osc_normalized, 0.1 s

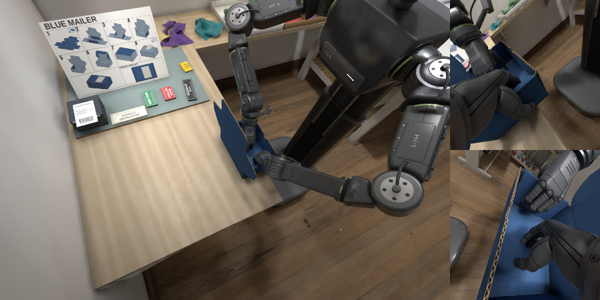R 393 -12 800, -7 -17 -98, 38 91 -18, 31, tips 13 18 104, 18 61 106, 3 61 105, -11 62 102, -23 63 92. L 379 116 809, -13 8 -99, 13 99 7, 19, tips 16 -26 103, 18 -58 104, 4 -58 104, -10 -57 102, -23 -57 92. Base. Camera 752 354 1597, -28 -41 -87, -90 42 9

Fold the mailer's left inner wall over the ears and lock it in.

[0.000, 0.000, 0.000, 0.000, 0.000, 0.000, 0.05, 0.000, 0.000, 0.000, 0.000, 0.000, 0.000, 0.000, 0.000, 0.000, 0.000, 0.000, 0.000, 0.000, 0.000, 0.000, 0.003, 0.005, -0.005, -0.067, 0.005, 0.001, 0.91, 0.000, 0.000, 0.000, 0.000, 0.000, 0.000, 0.000, 0.000, 0.000, 0.000, 0.010, 0.000, 0.000, 0.000, 0.000, 0.000, 0.000, 0.000]
